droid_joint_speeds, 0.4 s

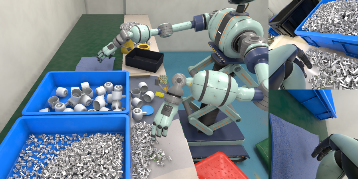R joints 75 7 -61 41 38 -49 -18, 825 -113 61, 39 -38 -83, 74 68 4, 68, tips 15 6 125, 21 88 126, 4 89 125, -12 88 122. L joints 78 76 -75 95 51 -85 79, 541 562 100, 0 -1 -100, -51 -86 1, 43, tips 15 -7 118, 15 -86 120, 6 -44 74, -10 -40 66. Torso joints 260. Camera 658 1001 671, -3 -78 -62, -100 3 1

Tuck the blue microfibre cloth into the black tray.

[0.00, 0.00, 0.00, 0.01, 0.00, 0.00, 0.00, 0.29, 0.000, 0.000, 0.000, 0.000, 0.000, 0.000, 0.000, 0.000, 0.000, 0.000, 0.000, 0.000, -0.08, -0.01, -0.06, -0.14, -0.03, 0.12, 0.06, 0.55, 0.000, 0.000, 0.000, 0.000, 0.000, 0.000, 0.000, 0.000, 0.000, 0.000, 0.000, 0.000, 0.000]
